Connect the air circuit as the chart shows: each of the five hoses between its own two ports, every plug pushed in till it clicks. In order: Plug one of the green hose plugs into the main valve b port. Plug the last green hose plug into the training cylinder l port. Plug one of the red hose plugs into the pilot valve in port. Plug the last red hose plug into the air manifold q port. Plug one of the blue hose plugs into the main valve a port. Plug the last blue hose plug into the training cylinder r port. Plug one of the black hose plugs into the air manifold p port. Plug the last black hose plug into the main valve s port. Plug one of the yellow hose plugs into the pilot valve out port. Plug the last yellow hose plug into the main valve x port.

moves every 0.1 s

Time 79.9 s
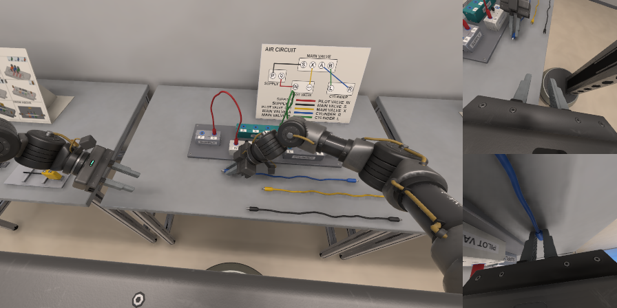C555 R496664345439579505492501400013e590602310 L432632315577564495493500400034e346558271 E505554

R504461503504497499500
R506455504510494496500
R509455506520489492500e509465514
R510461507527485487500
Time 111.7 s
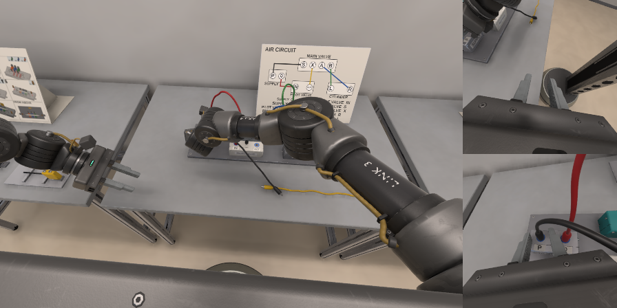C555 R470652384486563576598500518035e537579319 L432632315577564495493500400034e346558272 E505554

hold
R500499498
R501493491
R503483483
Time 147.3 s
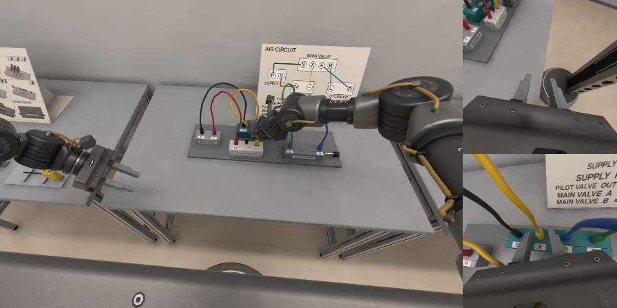C555 R524652392486571570598500519034e586570323 L432632315577564495493500400034e346558271 E505554

R503484485
R504471477
R505460474
R504446478e514464499
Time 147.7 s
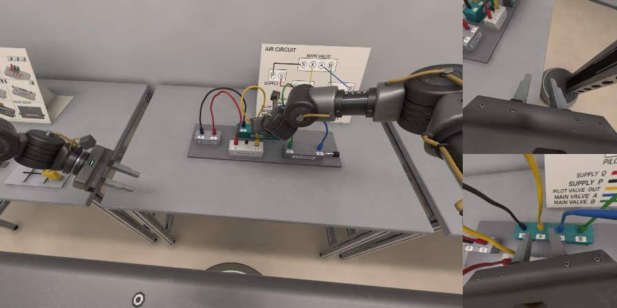C555 R526639383486570570598500519034e592564322 L432632315577564495493500400034e345558271 E505554

R503439483e508457498
R501433488e503452499
R500432491e500451497
R499432491e497448495
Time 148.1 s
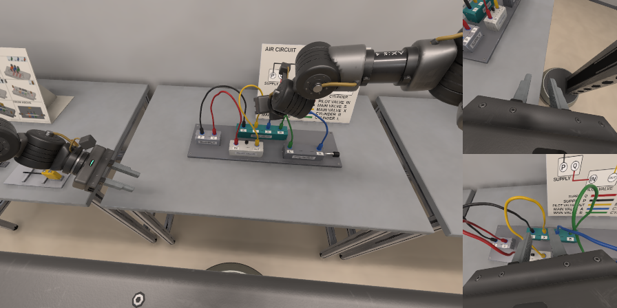C555 R526616378486570570598501519034e594546321 L432632315577564495493500400034e346558271 E505554

R499433489e498449492
R499437482e497451490
R498445473e495447486
R497460463e490445483
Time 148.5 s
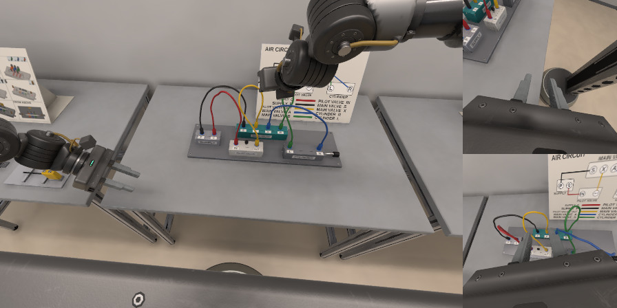C555 R526589370486570570598501519034e594526317 L432632315577564495493500400034e345558271 E505554

R496476455e484446482
R495496451e477455485
R496514452e469467491
R497534459e463489503
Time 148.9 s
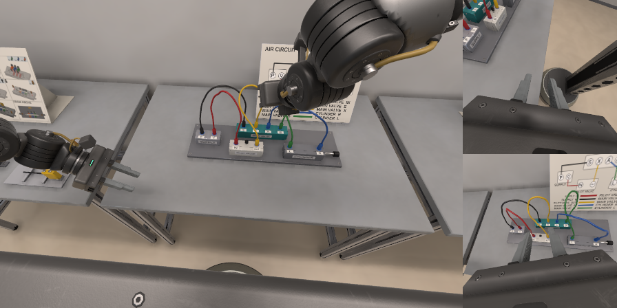C555 R524589351486570570598500519034e585508312 L432632316577564495493500400034e346558272 E505554

R498547467e455502510
R499551478e457515515
R499548486e464525516
R499540492e476529515
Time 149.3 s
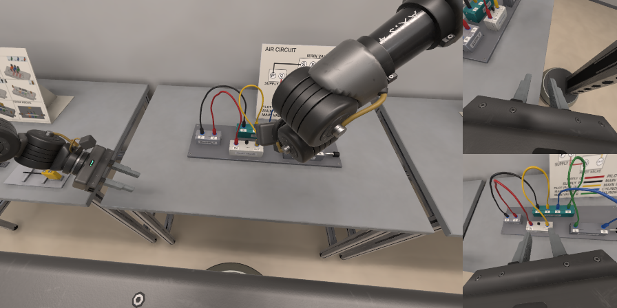C555 R524608343486570570598500519034e570513316 L432632315577564495493500400034e346558271 E505554

R500531494
R501517497
R501507498
hold
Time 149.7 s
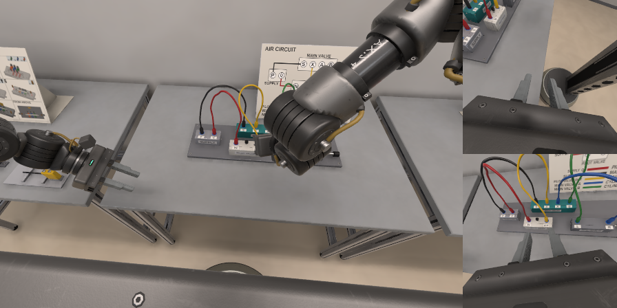C555 R524615342486570570598500519034e565520319 L432632315577564495493500400034e345558271 E505554

hold
hold
hold
hold
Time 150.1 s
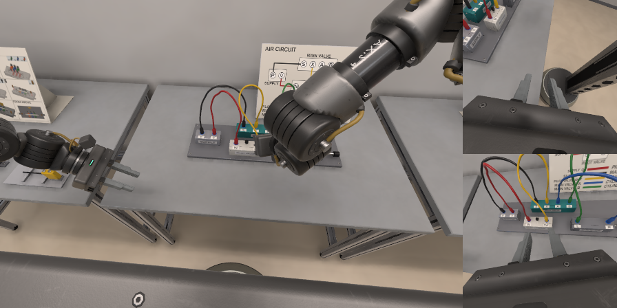C555 R524615342487570570598500519034e565520319 L432632315577564495493500400034e346558271 E505554

hold
hold
hold
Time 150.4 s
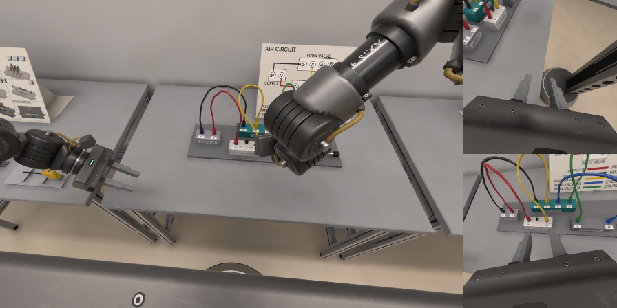C555 R524615342487570570598500519034e565520320 L432632315577564495493500400034e346558271 E505554

R500500500
done
